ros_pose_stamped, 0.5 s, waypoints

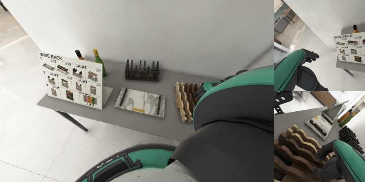R 210 -571 80, 6 11 -99, 51 85 13, 21, tips 15 28 125, 24 64 126, 6 65 125, -10 40 66, -21 39 60. L 484 356 517, 0 0 -100, -100 0 0, 96, tips 15 12 123, 21 -106 124, 4 -106 125, -13 -107 122, -28 -104 102. Base. Head -27 50. Camera 93 -35 603, 53 -29 -80, -45 -89 3
right_pose: {position: {x: 0.2102, y: -0.5711, z: 0.0803}, orientation: {x: 0.266, y: 0.962, z: 0.063, w: 0.015}}
right_gripper: {position: 0.0211}
right_thumb: {thumb_x: 0.0152, thumb_y: 0.0281, thumb_z: 0.1245}
right_index: {index_x: 0.0236, index_y: 0.0637, index_z: 0.1257}
right_middle: {middle_x: 0.0064, middle_y: 0.0645, middle_z: 0.1255}
right_ring: {ring_x: -0.0097, ring_y: 0.0402, ring_z: 0.0663}
right_little: {little_x: -0.0211, little_y: 0.0388, little_z: 0.0599}
left_pose: {position: {x: 0.4837, y: 0.3558, z: 0.5167}, orientation: {x: 0.707, y: -0.707, z: 0.000, w: 0.001}}
left_gripper: {position: 0.0960}
left_thumb: {thumb_x: 0.0150, thumb_y: 0.0120, thumb_z: 0.1231}
left_index: {index_x: 0.0211, index_y: -0.1057, index_z: 0.1242}
left_middle: {middle_x: 0.0040, middle_y: -0.1062, middle_z: 0.1253}
left_ring: {ring_x: -0.0126, ring_y: -0.1069, ring_z: 0.1215}
left_little: {little_x: -0.0282, little_y: -0.1044, little_z: 0.1022}
base: {forward: 0.0000, left: 0.0000, turn_left: 0.000}
head: {pan: -0.470, tilt: 0.873}

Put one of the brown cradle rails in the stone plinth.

right_pose: {position: {x: 0.2135, y: -0.5741, z: 0.0667}, orientation: {x: 0.271, y: 0.960, z: 0.062, w: 0.015}}
right_gripper: {position: 0.0191}
right_thumb: {thumb_x: 0.0152, thumb_y: 0.0300, thumb_z: 0.1243}
right_index: {index_x: 0.0236, index_y: 0.0638, index_z: 0.1251}
right_middle: {middle_x: 0.0066, middle_y: 0.0638, middle_z: 0.1253}
right_ring: {ring_x: -0.0098, ring_y: 0.0403, ring_z: 0.0658}
right_little: {little_x: -0.0208, little_y: 0.0388, little_z: 0.0598}
left_pose: {position: {x: 0.4841, y: 0.3557, z: 0.5166}, orientation: {x: 0.707, y: -0.707, z: 0.000, w: 0.001}}
base: {forward: 0.0001, left: -0.0001, turn_left: 0.000}
head: {pan: -0.468, tilt: 0.872}
